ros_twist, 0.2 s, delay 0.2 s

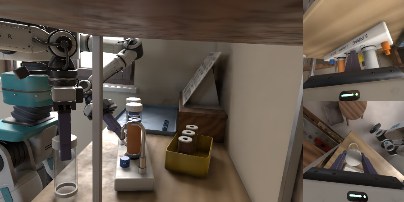R 378 -340 127, 0 0 -100, -61 79 0, 58. L 416 -32 57, 76 -24 -61, 30 95 0, 0. Base. Camera 707 -806 381, -23 95 -21, 97 24 5

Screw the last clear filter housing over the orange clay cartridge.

right_twist: {linear: {x: 0.013, y: 0.042, z: 0.145}, angular: {x: -0.03, y: 0.01, z: 0.67}}
right_gripper: {position: 0.048}
left_twist: {linear: {x: 0.000, y: 0.000, z: 0.000}, angular: {x: 0.00, y: 0.00, z: 0.00}}
left_gripper: {position: 0.000}
cmd_vel: {linear: {x: 0.000, y: 0.000}, angular: {z: 0.00}}
